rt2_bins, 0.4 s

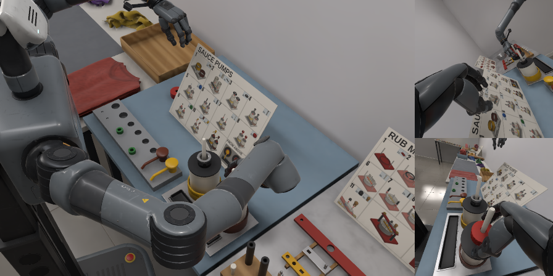R 491 -186 1040, -37 8 -93, 22 98 0, 73, tips 16 2 123, 28 91 125, 6 91 124, -13 40 66. L 495 316 1204, 18 -32 -93, -46 81 -37, 34, tips 16 -21 124, 26 -72 125, 6 -72 125, -13 -40 66. Base. Camera 195 -784 1967, 23 63 -74, 94 -35 0

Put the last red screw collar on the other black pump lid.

0 128 127 144 128 128 128 63 128 128 128 128 128 128 128 128 128 128 128 128 126 162 126 131 148 164 141 128 132 128 128 124 128 128 124 128 128 128 128 128 128 128
